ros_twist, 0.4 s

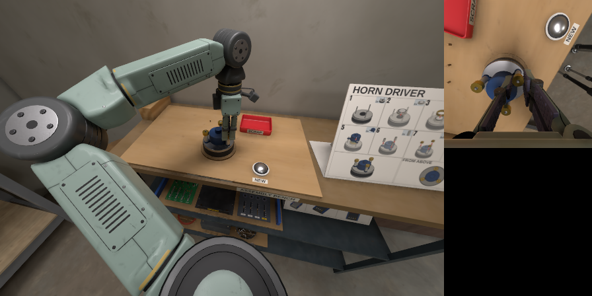R 637 -13 115, 0 0 -100, -99 -15 0, 20. Base. Camera 237 1 437, 71 1 -70, 2 -100 0

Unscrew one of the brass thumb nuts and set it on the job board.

twist: {linear: {x: -0.002, y: 0.001, z: 0.000}, angular: {x: 0.00, y: 0.00, z: 2.04}}
gripper: {position: 0.011}
cmd_vel: {linear: {x: 0.000, y: 0.000}, angular: {z: 0.000}}
